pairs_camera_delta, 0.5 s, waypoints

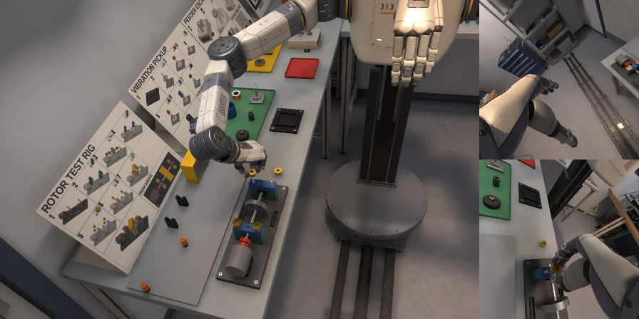R 33 30 1091, 17 67 73, 78 -54 32, 16, tips 15 30 124, 23 60 125, 6 62 125, -10 43 56, -22 42 51. L 307 -188 741, 16 67 73, 30 -73 61, 96, tips 15 12 123, 21 -106 124, 4 -106 125, -13 -107 122, -28 -104 102. Base. Camera 948, -16 -67 -73

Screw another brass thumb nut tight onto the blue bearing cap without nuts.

R: position x=+3 y=+7 z=+8 rotation rx=-0.9 ry=-1.9 rz=-1.4 grip=-14 thumb thumb_x=+1 thumb_y=+16 thumb_z=-5 index index_x=-1 index_y=-7 index_z=-3 middle middle_x=+0 middle_y=-8 middle_z=-4 ring ring_x=+0 ring_y=+0 ring_z=+0 little little_x=+1 little_y=-1 little_z=+1 | L: position x=+0 y=+0 z=+0 | base forward=+0 left=+0 turn_left=+0.0
